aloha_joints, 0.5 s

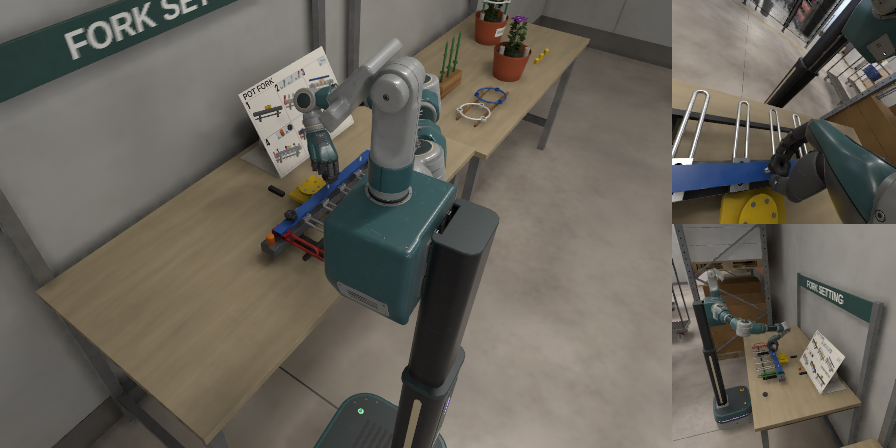R joints 78 69 -92 83 115 -101 -131, 413 -372 136, 1 1 -100, -81 58 0, 27, tips 15 24 124, 24 66 126, 7 66 125, -10 43 56, -22 42 50. Torso joints 778. Base. Camera -218 601 1074, 38 -61 -70, -85 -53 0
[1.361, 1.207, -1.601, 1.451, 2.011, -1.754, -2.285, 0.28, 0.015, 0.024, 0.124, 0.024, 0.066, 0.126, 0.007, 0.066, 0.125, -0.010, 0.043, 0.056, -0.022, 0.042, 0.050, 0.778, 0.000, 0.000, 0.000]

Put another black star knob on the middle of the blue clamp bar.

[1.344, 1.193, -1.606, 1.434, 2.001, -1.747, -2.300, 0.13, 0.017, 0.039, 0.120, 0.023, 0.059, 0.124, 0.006, 0.057, 0.122, -0.010, 0.043, 0.056, -0.021, 0.042, 0.050, 0.778, 0.000, 0.000, 0.000]
